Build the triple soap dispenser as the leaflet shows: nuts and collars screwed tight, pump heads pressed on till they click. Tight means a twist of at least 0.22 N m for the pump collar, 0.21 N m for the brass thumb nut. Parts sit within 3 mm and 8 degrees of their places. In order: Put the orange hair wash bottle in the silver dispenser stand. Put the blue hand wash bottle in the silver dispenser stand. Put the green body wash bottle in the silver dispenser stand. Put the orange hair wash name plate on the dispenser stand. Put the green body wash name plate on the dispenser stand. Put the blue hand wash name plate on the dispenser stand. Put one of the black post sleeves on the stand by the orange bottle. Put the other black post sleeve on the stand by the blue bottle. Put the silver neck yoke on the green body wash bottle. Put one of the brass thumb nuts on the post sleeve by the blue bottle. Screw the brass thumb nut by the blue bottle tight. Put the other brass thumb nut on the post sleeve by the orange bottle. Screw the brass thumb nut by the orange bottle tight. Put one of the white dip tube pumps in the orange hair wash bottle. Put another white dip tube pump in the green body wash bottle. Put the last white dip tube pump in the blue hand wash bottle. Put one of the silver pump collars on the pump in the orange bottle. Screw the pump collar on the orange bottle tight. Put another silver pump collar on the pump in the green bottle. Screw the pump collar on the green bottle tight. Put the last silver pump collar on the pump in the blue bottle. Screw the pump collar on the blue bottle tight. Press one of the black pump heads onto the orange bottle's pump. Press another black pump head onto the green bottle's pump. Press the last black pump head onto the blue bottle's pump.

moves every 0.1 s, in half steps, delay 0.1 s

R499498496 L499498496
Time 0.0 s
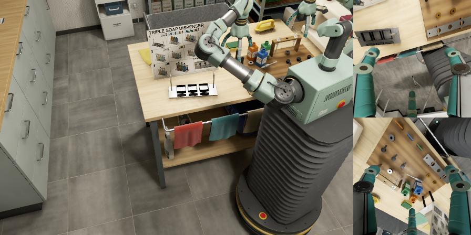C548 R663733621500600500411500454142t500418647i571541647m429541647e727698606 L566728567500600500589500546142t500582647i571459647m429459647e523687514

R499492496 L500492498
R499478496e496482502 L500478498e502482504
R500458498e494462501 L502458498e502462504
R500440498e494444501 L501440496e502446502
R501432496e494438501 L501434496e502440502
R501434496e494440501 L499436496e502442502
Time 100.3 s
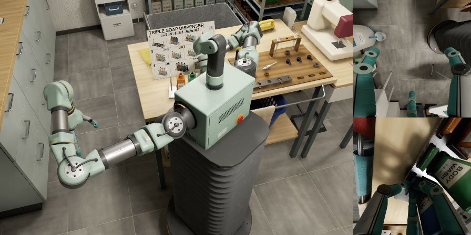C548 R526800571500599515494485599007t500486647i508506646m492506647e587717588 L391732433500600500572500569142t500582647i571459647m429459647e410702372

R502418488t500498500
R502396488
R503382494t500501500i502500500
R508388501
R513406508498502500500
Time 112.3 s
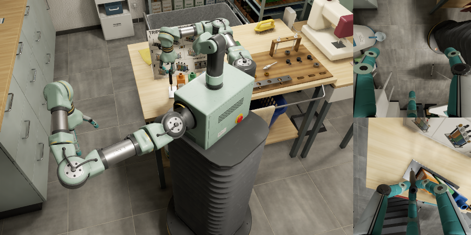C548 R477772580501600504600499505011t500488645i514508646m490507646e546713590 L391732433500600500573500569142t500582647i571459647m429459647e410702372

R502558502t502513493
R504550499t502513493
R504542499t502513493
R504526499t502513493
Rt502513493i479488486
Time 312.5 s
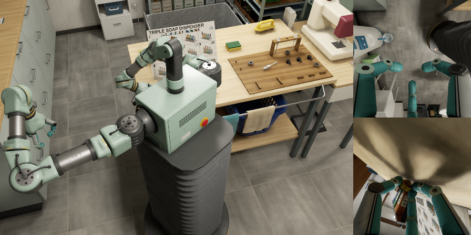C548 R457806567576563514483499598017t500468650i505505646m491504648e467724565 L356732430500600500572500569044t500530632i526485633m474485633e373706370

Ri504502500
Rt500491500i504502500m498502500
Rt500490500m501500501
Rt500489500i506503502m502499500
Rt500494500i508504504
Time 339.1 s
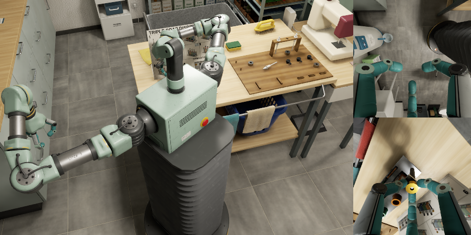C548 R477777581500600500468500595023t500480646i517510646m484509646e546705586 L356732430500600500572500569044t500530632i526485633m474485633e373706370

R502496498500616502500
R500496498500632502500m510492495
R500496498500638500500
R500496498500642500500t500510496i487493493m512491493
R500496498500642500500t500511495i485492492m514490492
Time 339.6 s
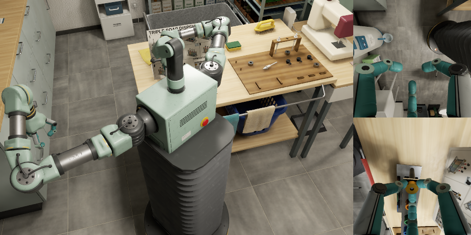C548 R477778581500600500540500592022t500481645i517509645m485510645e547709586 L356732430500600500572500569044t500530632i526485633m474485633e373706370

R500496498500644500500t500513494i483490491m516488490
R500496500500644500500
R500496500500644502500i484490491
R500496500500644502500
R500496500500644502500
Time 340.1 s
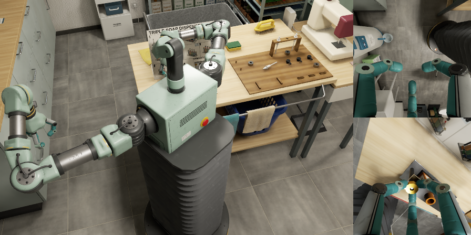C548 R477778580500600500598500520021t500481645i516510645m485510645e547713586 L356732430500600500572500569044t500530632i526485633m474485633e373706370

R500496500500642500500
R500496500500642500500
R500496500500642500500
R500496500500644500500
R500496500500644500500e498518500
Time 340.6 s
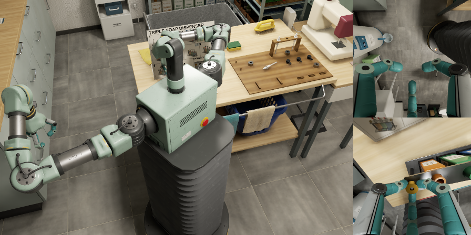C548 R477778580500600500572500431021t500481645i516510645m485510645e547718586 L356732430500600500572500569044t500530632i526485633m474485633e373706370

R500496500500644500500
R500496500500644500500m515487490
R502496500500644500500
R502498500500644500500
R502498500500642500500
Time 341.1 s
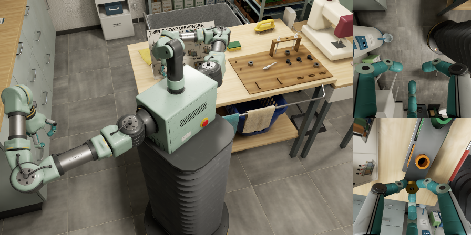C548 R477778580500600500484500401021t500481645i516509645m485509645e547722585 L356732430500600500572500569044t500530632i526485633m474485633e373706370

R502498500500642500500
R502498500500644500500
R502496498500644500500
R502496498500644500500
R502498498500640500500
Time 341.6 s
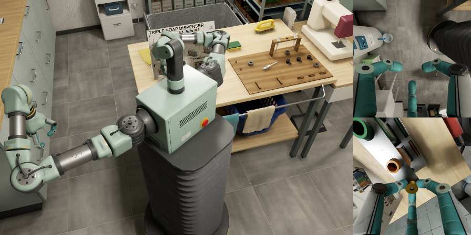C548 R476778580500600500410500457021t500481645i516509645m485509645e546727585 L356732430500600500572500569044t500530632i526485633m474485633e373706370

R504496498500628500500
R504496498500608500500t500511495i488491493m511489493
R504496498500574500500t500509496i490492494m509490494
hold
Rt500511495i488491493m512489493
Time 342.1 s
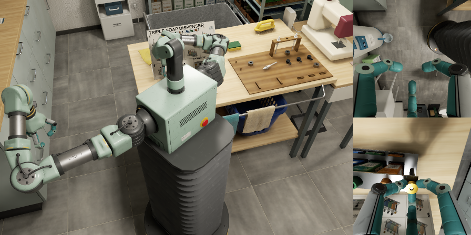C548 R476778581500600500407500536021t500480646i516509645m484509646e546733584 L356732430500600500572500569044t500530632i526485633m474485633e373706370

Rt500513494i486490491m514488491
Rt500514493i485490490m515488490
Ri485490491
Rt500510495i489492493m511490493
R504496498t500503499i496497498m504497498
R504496498500494502500t500499500i501500500m499500500
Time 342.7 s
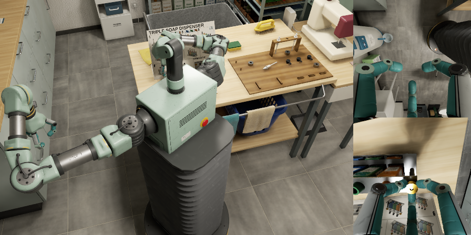C548 R476778581500600500410500543021t500480645i516509645m484509645e545733584 L356732430500600500572500569044t500530632i526485633m474485633e373706370

R504496498500472502500t500498500i502501500m498501500
R502498500500442500500t500497500i503501500m497501500
R502498500500408500500t500497500
R502498502500382500500t500498500
R502496500500366500500i502501500m498502500
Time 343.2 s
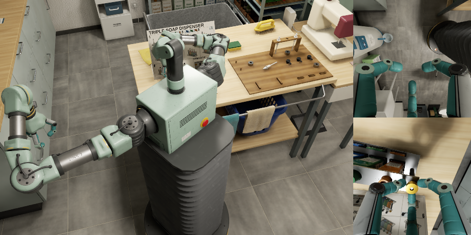C548 R477778580500600500401500513029t500477646i519511645m481510646e546732584 L356732430500600500572500569044t500530632i526485633m474485633e373706370

R502498500500360500500t500499501i502502501m497502501
R502498500500358500500t500498501i502502501
R502498500500358500500i502501501
R502496500500356500500m499501500
R502498498500356500500
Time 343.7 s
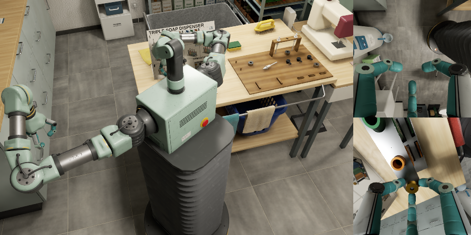C548 R477778580500600500432500427034t500475647i521512646m478512647e547726585 L356732430500600500572500569044t500530632i526485633m474485633e373706370

R504498498500356500500i501501500
R504498498500356500500
R504498499500356502500
R502498500500356502500
R502498500500356502500
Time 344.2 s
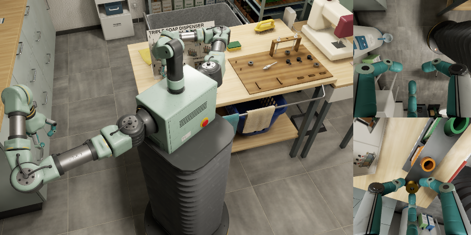C548 R477778580500600500522500402036t500475647i522513646m478513646e547721586 L356732430500600500572500569044t500530632i526485633m474485633e373706370

R502498498502356500500
R502498498502356500500
R502498498502356500500
R502498500500356500500
R504498499500356500500
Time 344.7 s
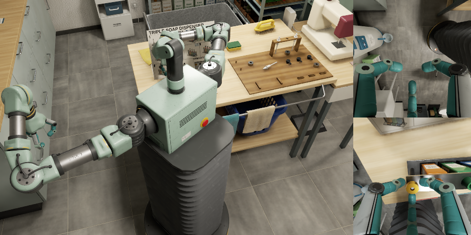C548 R477778580500600500593500463036t500475647i523513646m478513646e547716586 L356732430500600500572500569044t500530632i526485633m474485633e373706370

R504498499500356500500
R504498499500356500500e496472501
R502498500500356500500
R502498500500356500500
R502498500500356500500
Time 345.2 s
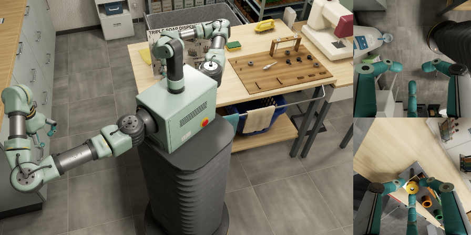C548 R477778580500600500583500556036t500475647i523513646m478513646e547711586 L356732430500600500572500569044t500530632i526485633m474485633e373706370

R502498500500356500500
R502498500500356500500
R502498498500360500500
R502498498500372500500
R504498498500390500500
